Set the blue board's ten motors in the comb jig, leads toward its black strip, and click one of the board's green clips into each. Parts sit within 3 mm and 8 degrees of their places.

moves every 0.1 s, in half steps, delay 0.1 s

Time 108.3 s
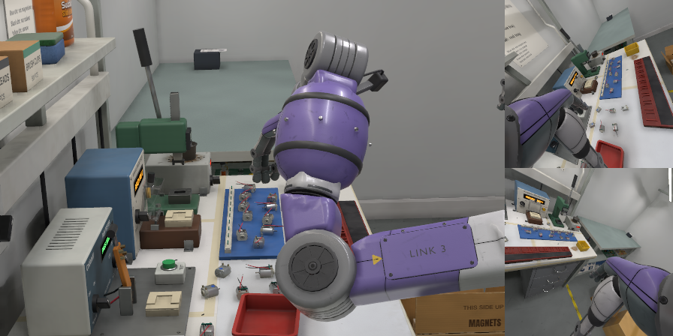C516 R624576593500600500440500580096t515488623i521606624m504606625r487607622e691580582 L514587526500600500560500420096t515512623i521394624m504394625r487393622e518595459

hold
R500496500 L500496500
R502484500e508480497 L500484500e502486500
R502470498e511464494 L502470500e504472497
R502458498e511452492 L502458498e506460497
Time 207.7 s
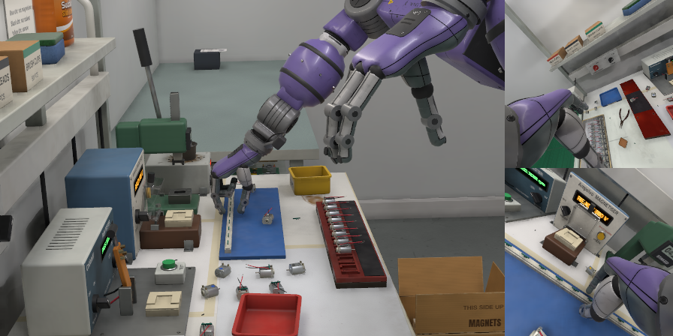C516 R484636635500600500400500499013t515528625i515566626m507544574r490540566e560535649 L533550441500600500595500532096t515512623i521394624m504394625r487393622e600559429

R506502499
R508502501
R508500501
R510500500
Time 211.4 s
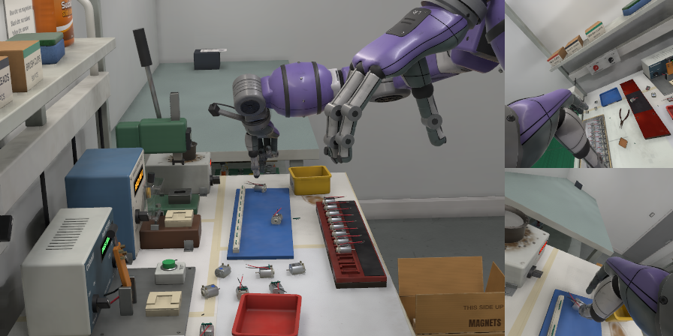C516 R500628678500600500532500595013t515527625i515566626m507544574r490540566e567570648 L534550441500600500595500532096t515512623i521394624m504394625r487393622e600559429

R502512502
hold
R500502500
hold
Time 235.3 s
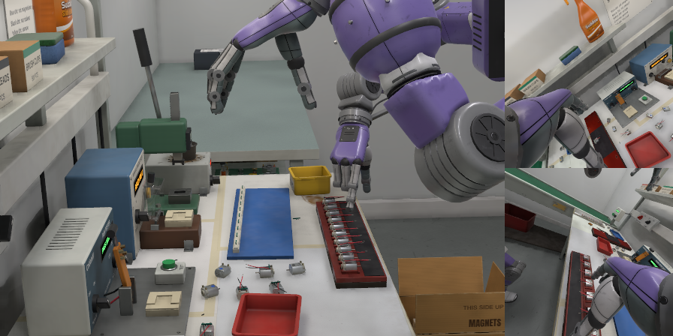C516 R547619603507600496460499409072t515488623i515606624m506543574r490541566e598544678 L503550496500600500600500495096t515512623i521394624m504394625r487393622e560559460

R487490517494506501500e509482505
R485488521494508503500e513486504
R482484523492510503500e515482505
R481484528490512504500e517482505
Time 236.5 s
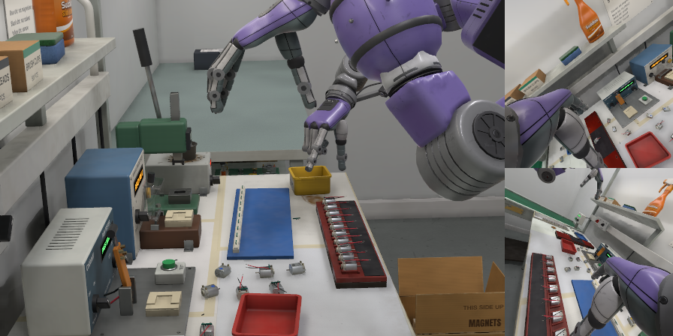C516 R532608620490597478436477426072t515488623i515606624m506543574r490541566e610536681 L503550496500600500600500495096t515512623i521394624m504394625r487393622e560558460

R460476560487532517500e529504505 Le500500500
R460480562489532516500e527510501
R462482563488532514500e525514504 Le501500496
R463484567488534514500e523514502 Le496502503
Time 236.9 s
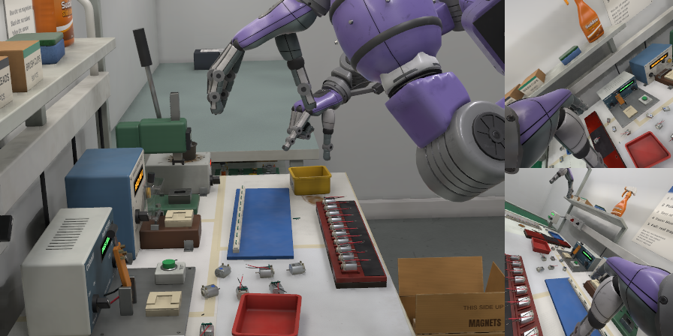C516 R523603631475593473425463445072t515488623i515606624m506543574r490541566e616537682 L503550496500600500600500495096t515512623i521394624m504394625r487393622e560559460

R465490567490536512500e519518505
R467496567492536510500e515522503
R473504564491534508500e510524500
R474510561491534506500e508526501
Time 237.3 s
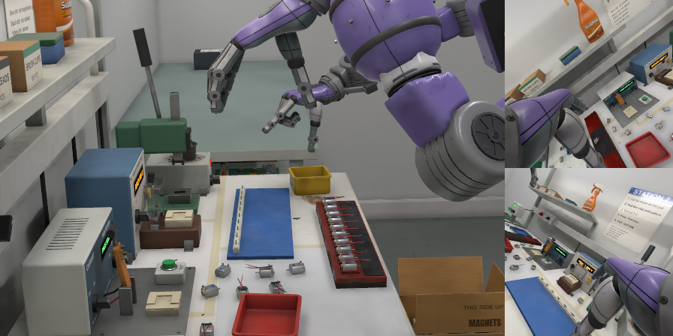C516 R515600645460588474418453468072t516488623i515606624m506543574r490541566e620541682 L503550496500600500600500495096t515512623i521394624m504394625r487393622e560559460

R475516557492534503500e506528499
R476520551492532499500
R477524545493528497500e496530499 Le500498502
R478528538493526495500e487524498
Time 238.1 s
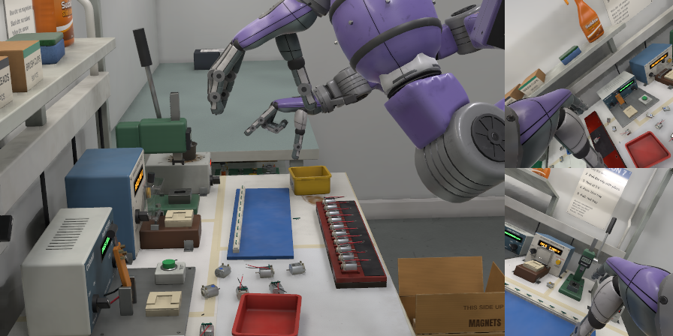C516 R506609664454587482411455506072t516488623i515606624m506543574r490541566e618551682 L503550496500600500600500495096t515512623i521394624m504394625r487393622e560559460

R489532506497512484500
R488528502499508482500e469502495
R488526500499506482500e469496495
R487520498501504484500e469496495
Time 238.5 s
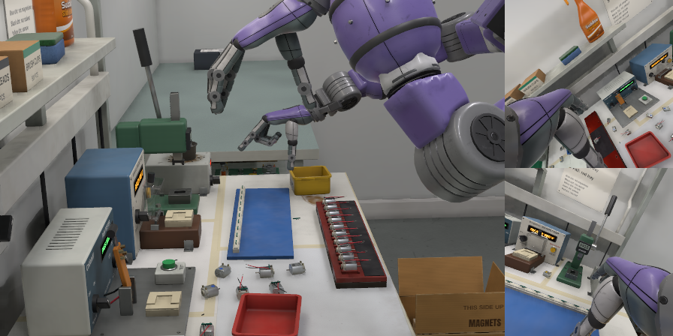C516 R504616666464592484407466516072t515488623i515606624m506543574r490541566e612553681 L503550496500600500600500495096t515512623i521394624m504394625r487393622e560559460

R493520495501502484500e471500495
R493514493501502484500e471494495
R495510495501500484500e475488496
R495508497502498486500e477490496
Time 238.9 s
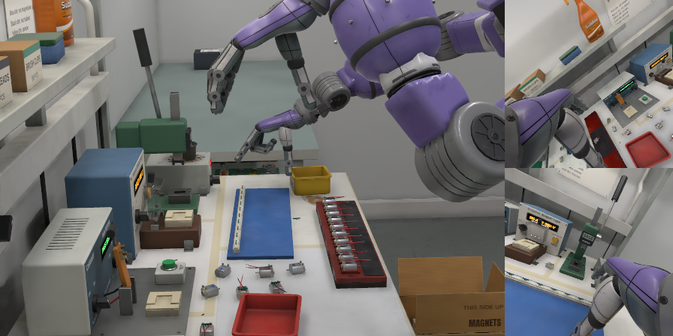C516 R502620665474595485404477517072t516488623i515606624m506543574r490541566e606552679 L503550496500600500600500495096t515512623i521394624m504394625r487393622e560559460

R497506496502498486500e477488496
R498502498502498487500
R498500498502498487500
R500500500502498489500e483488497
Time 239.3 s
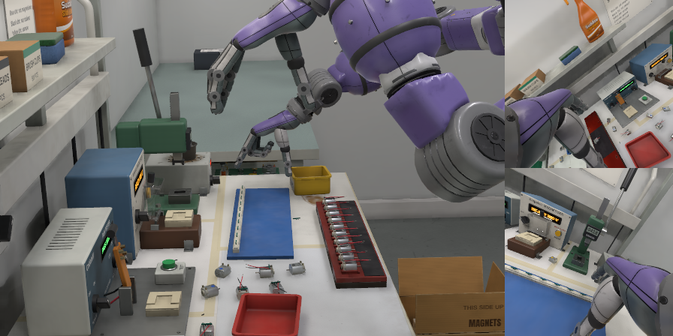C516 R502622664485598486402488516072t515488623i515606624m506543574r490541566e601550678 L503550496500600500600500495096t515512623i521394624m504394625r487393622e560559460

R500498500503498491500
R500496500503498491500
R500496500501498492500e491488497
hold
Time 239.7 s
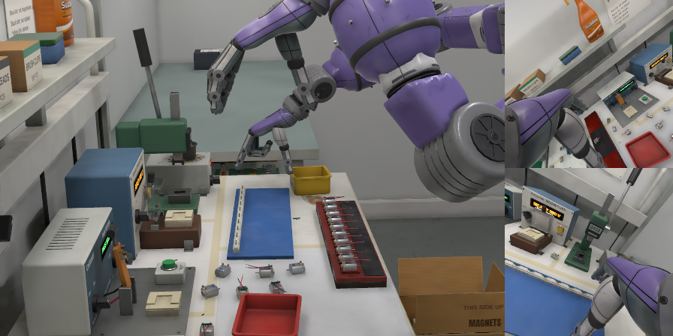C516 R502622664491599487401493514072t515488623i515606624m506543574r490541566e599548678 L503550496500600500600500495096t515512623i521394624m504394625r487393622e560559460

R500498502501500496500
R500500502
hold
hold
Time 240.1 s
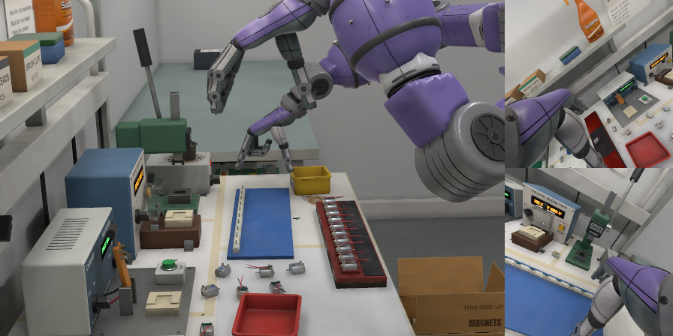C516 R502621664495599488401496514072t516488623i515606624m506543574r490541566e598547678 L503550496500600500600500495096t515512623i521394624m504394625r487393622e560559460

hold
R492504510t500509501i500496501
R477510522500498500500t500515502i500491502
R457514542t500515498i500488501
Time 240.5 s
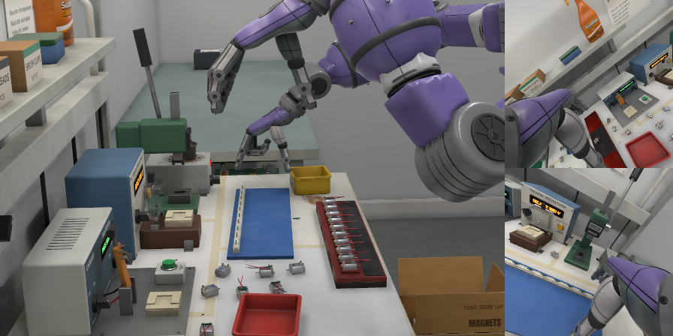C516 R501622666495599488401497514065t516494624i515603625m506543574r490541566e597547677 L503550496500600500600500495096t515512623i521394624m504394625r487393622e560559460

R443518557t500512492i500486495
R452532551t500512485i500489492e442524470
R468544536t500510486i500489485
R485542519t501511490i501489487
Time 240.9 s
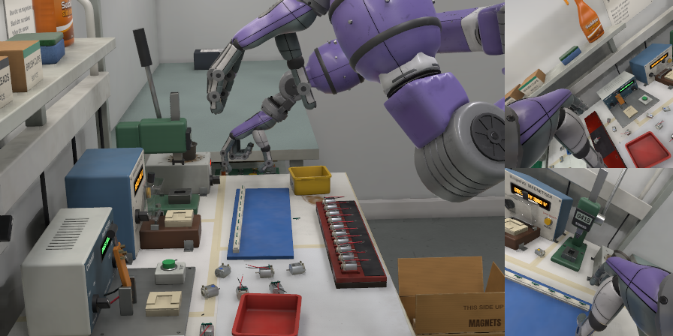C516 R491628676495599487401497513034t516514611i515582616m506543574r490541566e585553671 L502550496500600500600500495096t515512623i521394624m504394625r487393622e560559460

R495532507t501513496i501490492
R498518502t501514498i501490497
R500510500t501509499i501490499
R500506500500500500500i502488500
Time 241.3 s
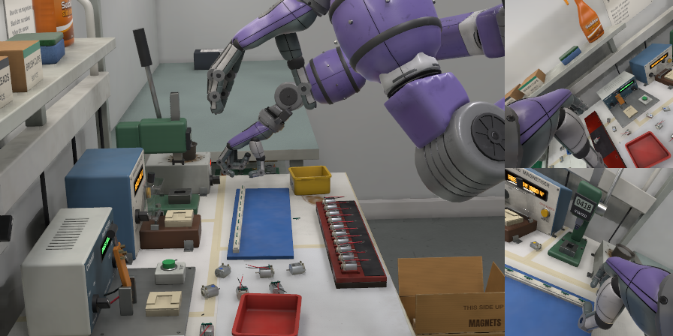C516 R490632677495599487401497513014t517528607i517570608m506543574r490541566e583556669 L503550496500600500600500495096t515512623i521394624m504394625r487393622e560559460

Ri501490500
Rt500504500i500495500
Rt500502500
Rt500498499i501496498m500500499r500500499
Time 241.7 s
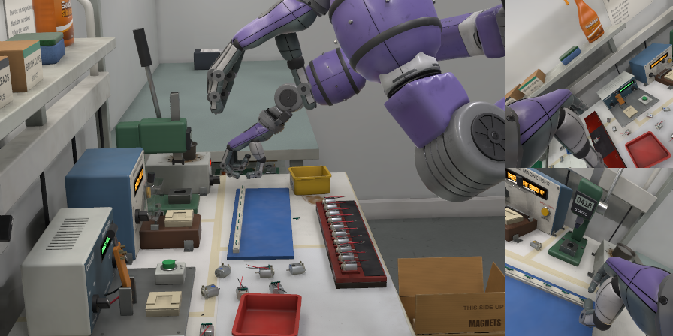C516 R490633677495599487401497513004t517533606i518560608m506543574r490541566e583556669 L503550496500600500600500495096t515512623i521394624m504394625r487393622e560559460

Rt500498500i500499500m500501500r500499500
Rt500502500
Rt500502500i500499500r500500499
R500502500t500501500i500500501m500500501r500501500
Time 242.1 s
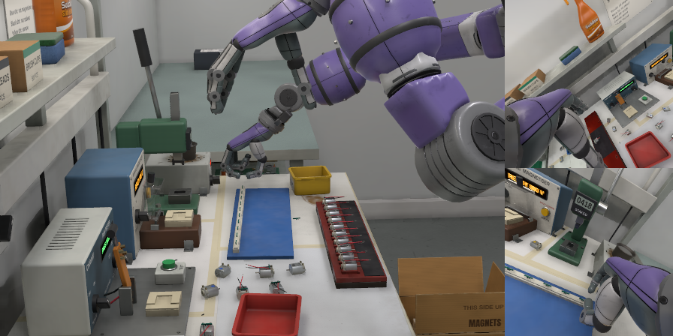C516 R490633677495599487401497513004t517532606i518559608m507544574r490540566e583556669 L503550496500600500600500495096t515512623i521394624m504394625r487393622e560559460

R497512496i500499500
R495522495t500503499i500497499m500500499r500500499
R495524497t500501500i500500499m499500500r500499500
R498520500t500502499i500498499m500500499
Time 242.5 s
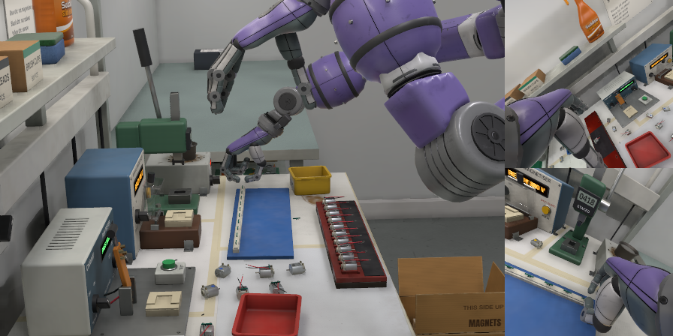C516 R489636676495599487401497513001t518534606i519557607m506544574r490540565e582558668 L503550496500600500600500495096t515512623i521394624m504394625r487393622e560559460

R500512500t500501501i500502501m500500501r500500501
R502508500
R500504500
hold
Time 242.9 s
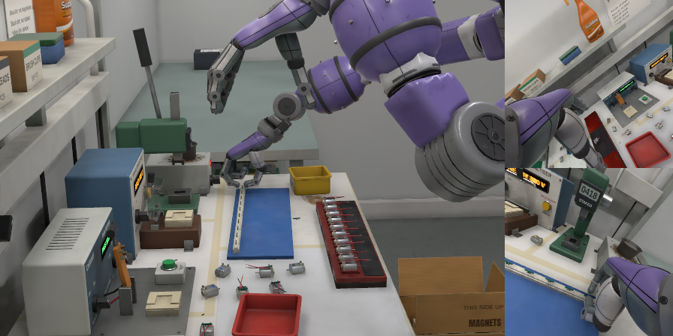C516 R489638676495599487401497513001t518535606i519559608m506544575r490540566e581560667 L503550496500600500600500495096t515512623i521394624m504394625r487393622e560559460

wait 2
Rt500504500i500495500
hold
Rt500504500i501495500
Rt500503500i501496499
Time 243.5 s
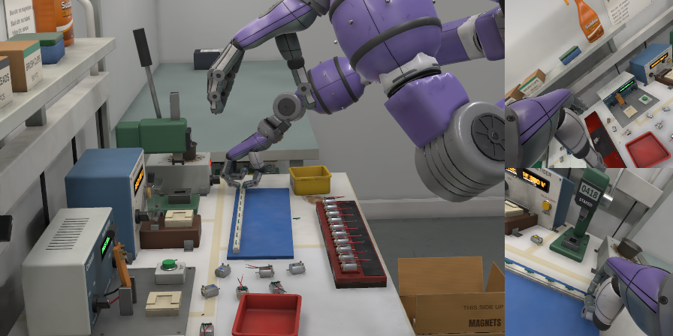C516 R489638676495599487401497513000t518538606i519555608m506544575r490540566e581560667 L503550496500600500600500495096t515512623i521394624m504394625r487393622e560559460

Rt500503500
Rt500499499i500499499
Rt500501498i500498499m500500498r500500498
Rm500500497r500500497
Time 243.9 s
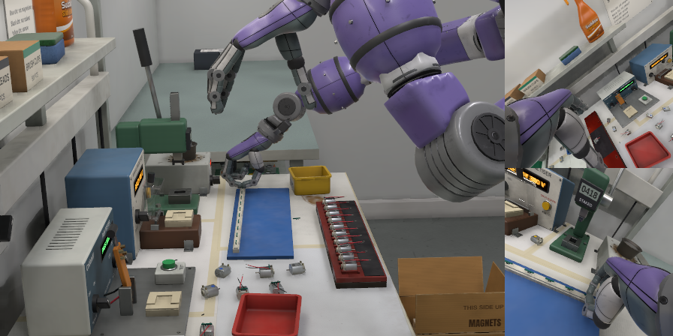C516 R489638676495599487401497513000t518539606i519552608m506544574r490540566e581560667 L503550496500600500600500495096t515512623i521394624m504394625r487393622e560559460

Rt500502499i500497499m500500497r500500497
Rm500500497r500500497
Rm500500497r500500497
R500498500m500500497r500501498
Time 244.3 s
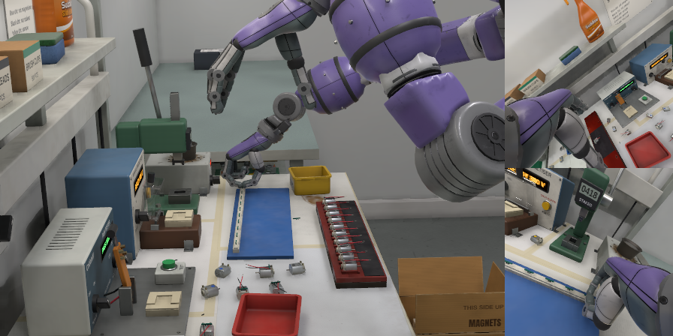C516 R489638676495599487401497513000t517539606i519552608m507544571r490540563e581560667 L503550496500600500600500495096t515512623i521394624m504394625r487393622e560559460

R500496500m500500497r500501498
R500492500
R500486500
R507464495
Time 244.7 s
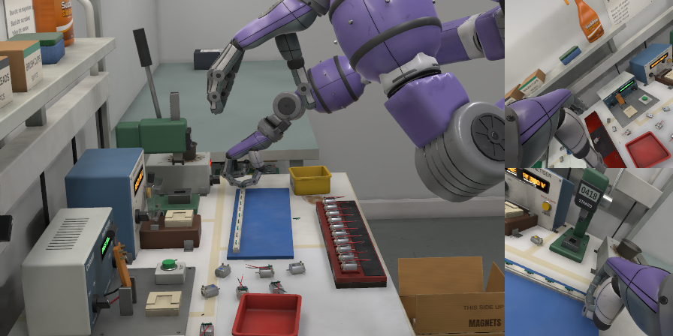C516 R489638676495599487401497513000t517539606i519552608m507544567r490541560e581559667 L503550496500600500600500495096t515512623i521394624m504394625r487393622e560559460

R520436486
R543424470500498500500
R571440453
R589464440
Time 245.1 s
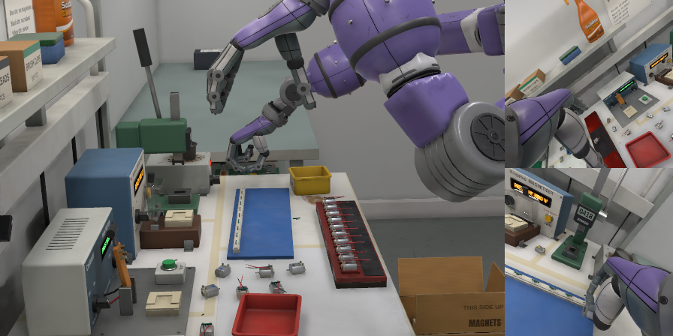C516 R495625672495599488401496512000t517539606i519552608m507544567r490541560e593548676 L503550496500600500600500495096t515512623i521394624m504394625r487393622e560559460

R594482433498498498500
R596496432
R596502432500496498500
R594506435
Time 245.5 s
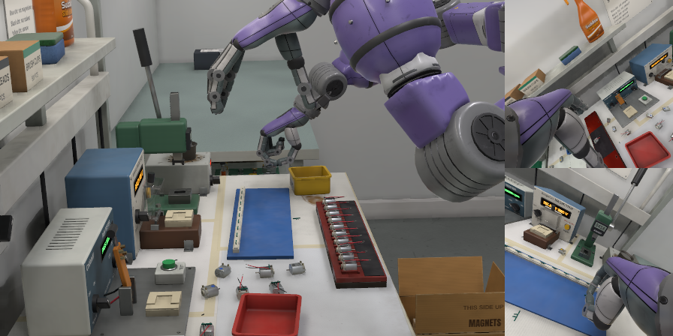C516 R514622659495599488401496512000t517539606i519552608m507544567r490541560e610546681 L503550496500600500600500495096t515512623i521394624m504394625r487393622e560559460

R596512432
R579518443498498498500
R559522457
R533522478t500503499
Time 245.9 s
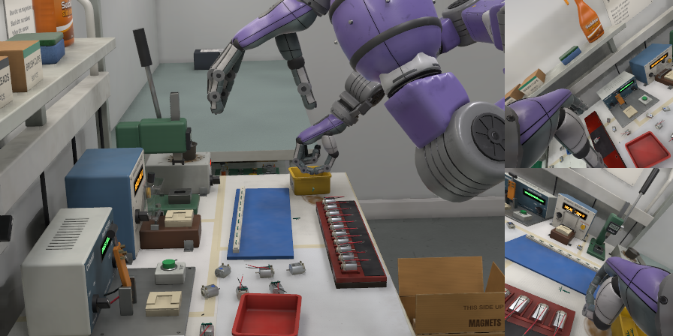C516 R531623648495599488401496510000t517540606i519551608m507544567r490541560e618545682 L503550496500600500600500495096t515512623i521394624m504394625r487393622e560559460

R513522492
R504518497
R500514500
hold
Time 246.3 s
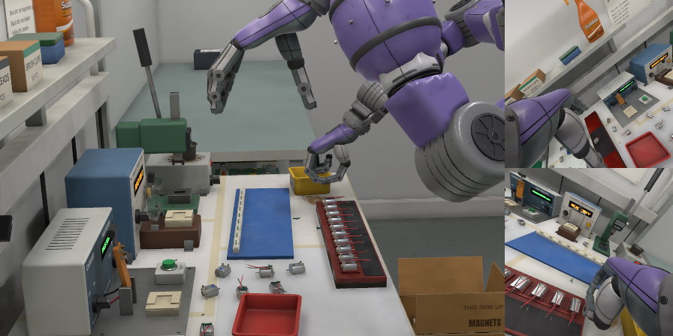C516 R535627645496599487401497510000t517540606i519551608m507544567r490541560e619545682 L503550496500600500600500495096t515512623i521394624m504394625r487393622e560559460

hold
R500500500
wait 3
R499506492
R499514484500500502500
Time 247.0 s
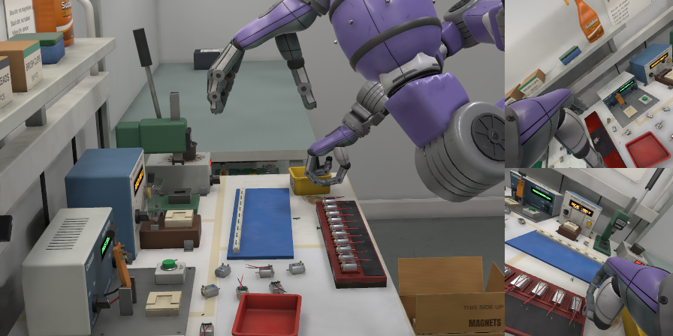C516 R535628645496599487401497510000t517540606i519551608m507544567r490541560e619546682 L503550496500600500600500495096t515512623i521394624m504394625r487393622e560559460

R500518486
R500516490
R501510496
hold
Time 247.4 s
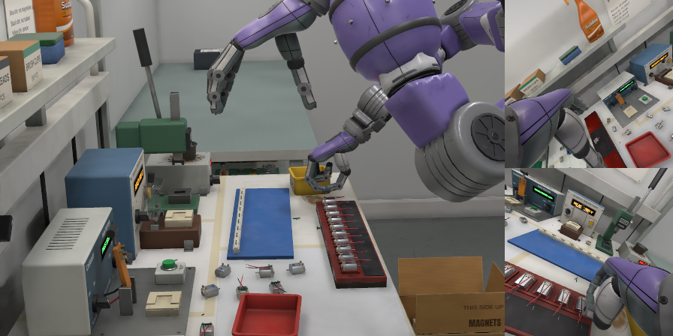C516 R535631642495599487401496510000t517540606i519551608m507544567r490541560e616547682 L503550496500600500600500495096t515512623i521394624m504394625r487393622e560559460

hold
hold
R500480500
R500460500
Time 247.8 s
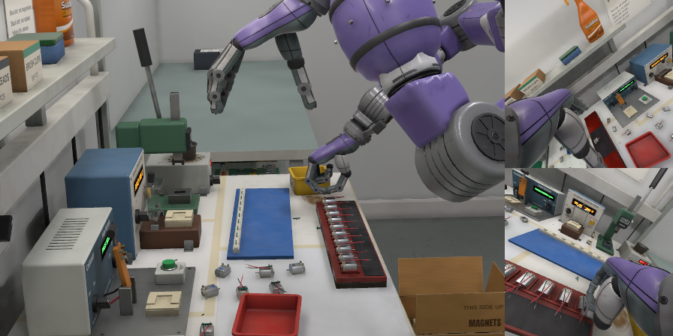C516 R535631642495599487401496510000t517540606i519551608m507544567r490541560e617547682 L503550496500600500600500495096t515512623i521394624m504394625r487393622e560559460

R500452500
R500464500
R498480498
hold
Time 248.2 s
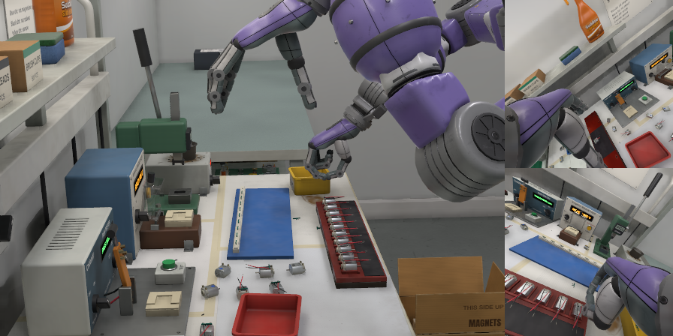C516 R535623642495599487401496510000t517540606i519551608m507544567r490541560e620545682 L503550496500600500600500495096t515512623i521394624m504394625r487393622e560559460

R500500500
hold
Rt501502499
Rt510506501i499505505m500499505r500500501
Rt531519499i497538513m498504531r500495514
Rt541533489i500572503m496542557r498515548
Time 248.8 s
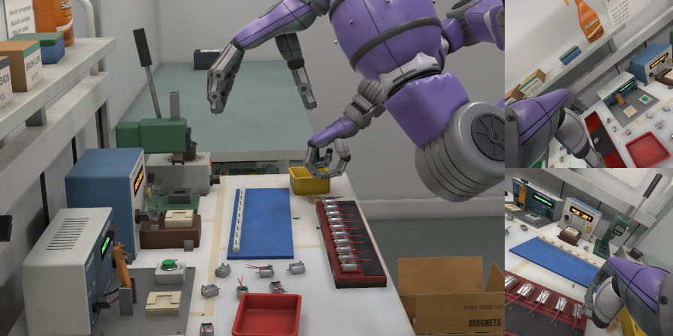C516 R535623642495599487401496510000t524543607i518556612m506543571r490541561e620545682 L503550496500600500600500495096t515512623i521394624m504394625r487393622e560559460

Rt534542477i506574487m499598536r494565556
Rt512544470i509549477m502602500r492606518
Rt494533476i507518487m500563477
Rt494517485i504507493m500511492r499531486
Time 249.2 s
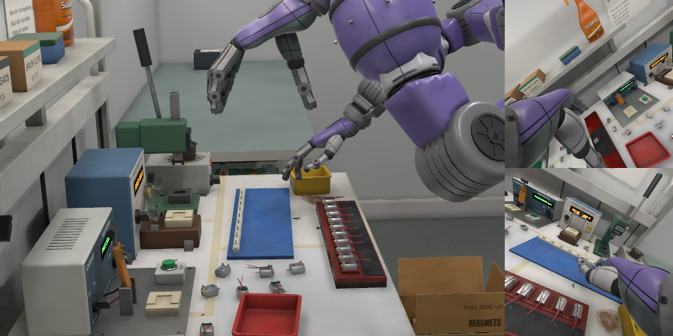C516 R535623642495599487401496510033t566593581i524638602m506643612r483624614e620545682 L503550496500600500600500495096t515512623i521394624m504394625r487393622e560559460

Rt494503499i498492508m498495504r501503497
Rt497486509i491463524m498458518r501479512
Rt489470514i491429527m500414500r504431510
Rt478458508i495423513m502410464r506408476
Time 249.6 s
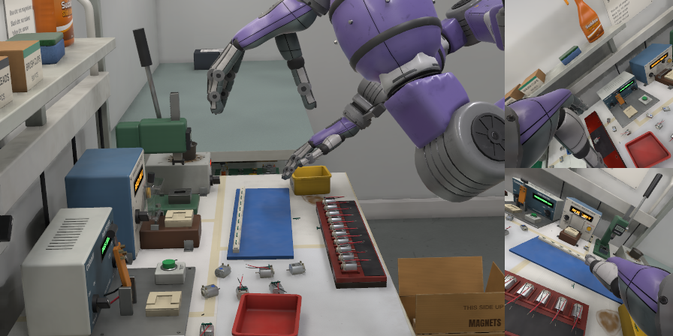C516 R535623642495599487401496510000t553589585i517602625m504598625r484608618e620545682 L503550496500600500600500495096t515512623i521394624m504394625r487393622e560559460

Rt469459498i499450501m502446451r506432451
Rt478471495i501480497m502484469r503474459
Rt488486495m501498492
Rt494496496i501496499m500500496r500499494
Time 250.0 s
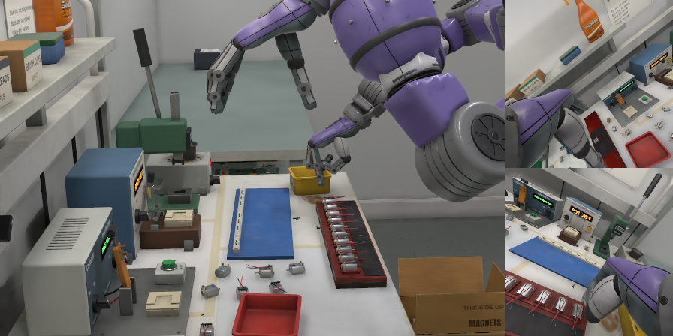C516 R535623642495599487401496510000t526548584i516554626m506544578r490540572e620545682 L503550496500600500600500495096t515512623i521394624m504394625r487393622e560559460

R500500498t498498499i500496499r500501495
R495498483504498497500t498498499i500496499m500500497
R487496462508494497500
R477502425513488496500t499499499
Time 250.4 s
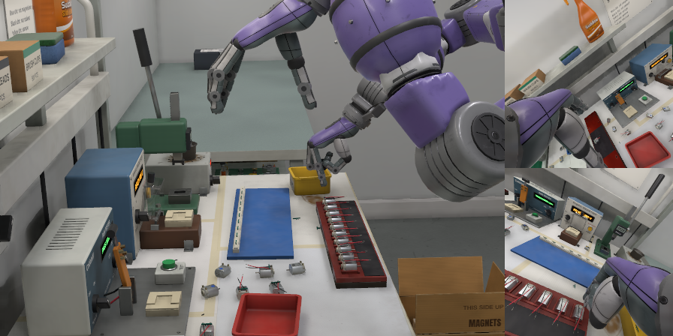C516 R534623640496599489400497509000t522545581i517549625m506544574r490540566e619545682 L503550496500600500600500495096t515512623i521394624m504394625r487393622e560559460

R468510400517486495500
R472524408515488495500
R481534440510492496500e424524475
R491534473506496499500
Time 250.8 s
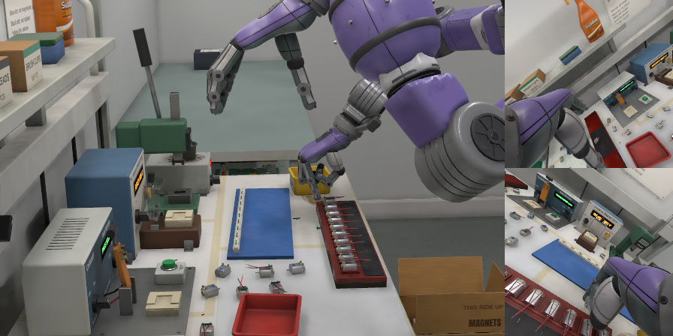C516 R529626623500600499400500500000t521544580i517548625m506544574r490540566e602550679 L502550496500600500600500495096t515512623i521394624m504394625r487393622e560559460

R499526492
R502516500
hold
hold
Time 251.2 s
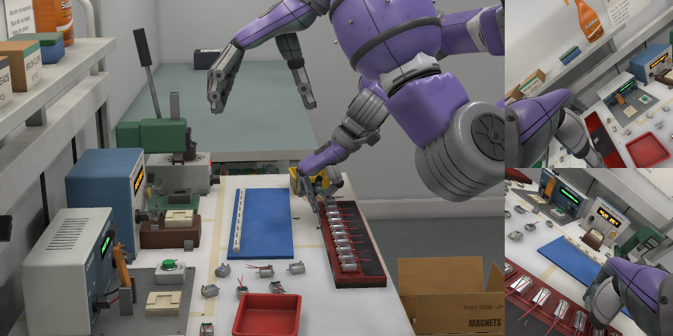C516 R529631621500600500400500499000t521544580i517548625m506544574r490540566e596553676 L503550496500600500600500495096t515512623i521394624m504394625r487393622e560559460

hold
R500498500500510500500
R500498500500524500500
R500498498500546500500
R500498498500566500500
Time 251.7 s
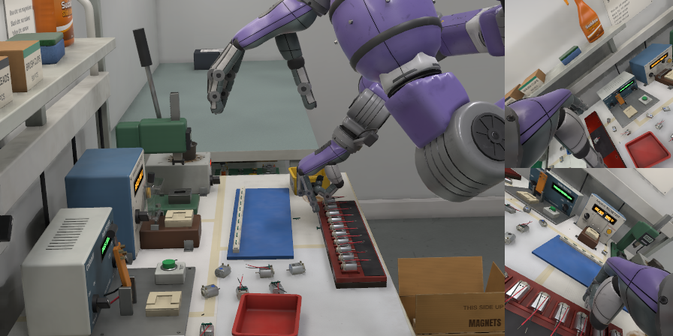C516 R529630621500600500401500516000t521544580i517548625m506544574r490540566e594555675 L503550496500600500600500495096t515512623i521394624m504394625r487393622e560559460

R499498496500576500500e444524469
R500500498500578500500
R500500498502578500500
R500500498502578500500
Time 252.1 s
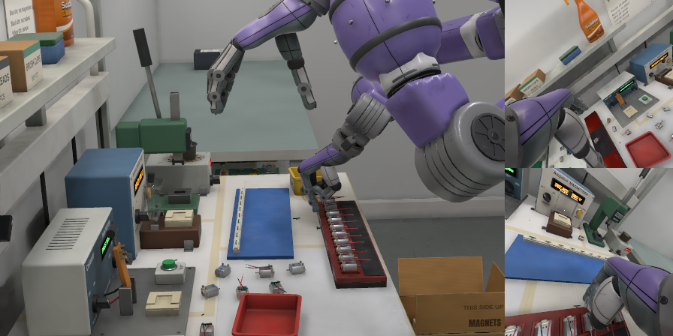C516 R529630621500600499419500559000t521544580i517548625m506544574r490540566e586559670 L503550496500600500600500495096t515512623i521394624m504394625r487393622e560559460

R500502498502578498500e447528454
R500502498500576498500
R500500498502558500500
R502502500502538500500
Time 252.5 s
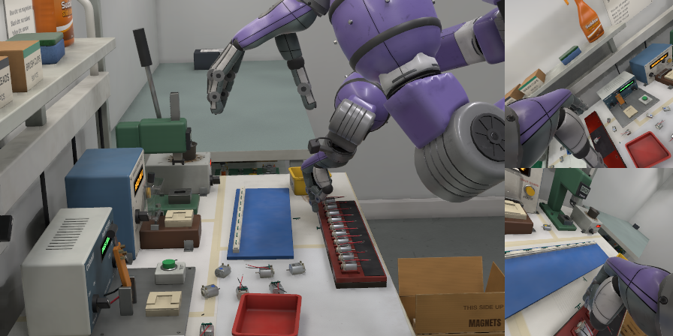C516 R529630620500600499461501592000t521544580i517548625m506544574r490540566e576565661 L503550496500600500600500495096t515512623i521394624m504394625r487393622e560559460

R500510500500520500500
R500518500
R500522500
R502524500
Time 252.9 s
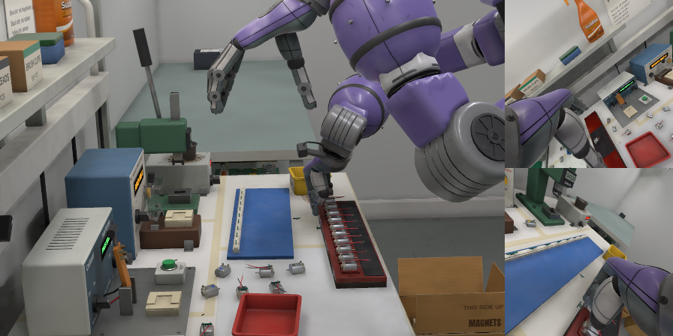C516 R529633620500600499473501596000t521544580i517548625m506544574r490540566e574568658 L503550496500600500600500495096t515512623i521394624m504394625r487393622e560559460

R502524500
R502520500e497502496
R500512500
R498506500
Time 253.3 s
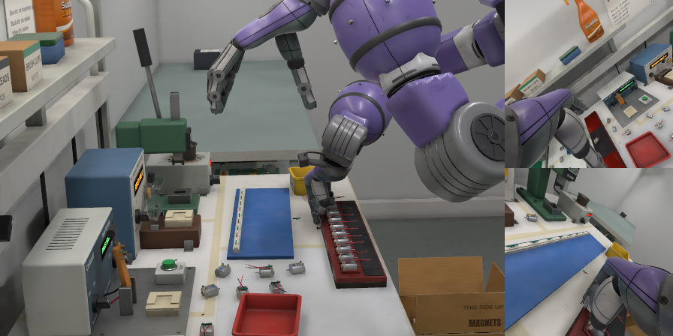C516 R529637620500600500473500596000t521544580i517548625m506544574r490540566e574570657 L503550496500600500600500495096t515512623i521394624m504394625r487393622e560559460

hold
hold
hold
R500500500501500492500
R498500500501500484500
